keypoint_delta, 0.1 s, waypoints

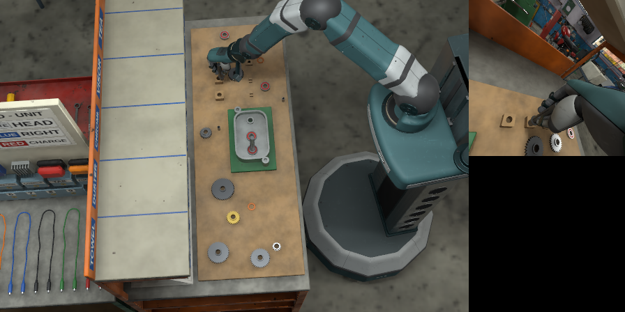R -120 1702 988, 0 100 0, -88 0 47, 6, tips 15 35 125, 24 56 126, 6 57 125. Camera 1827, -4 93 37, 100 4 0

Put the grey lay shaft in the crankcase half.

R533492435494500504504500495t501509497i499495498m500496498
